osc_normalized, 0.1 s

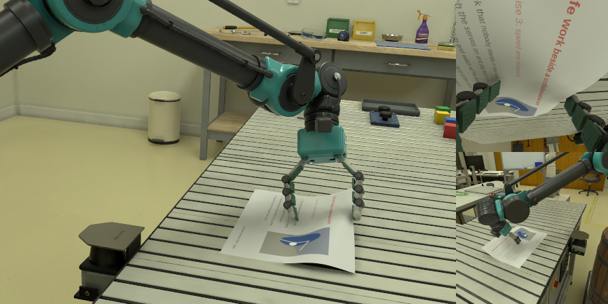R 826 415 823, 13 -57 -81, 97 -9 22, 103. Camera 831 -474 1201, -19 94 -30, 97 22 6

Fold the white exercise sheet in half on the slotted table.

[-0.010, 0.001, 0.019, -0.001, -0.086, 0.000, -0.76]
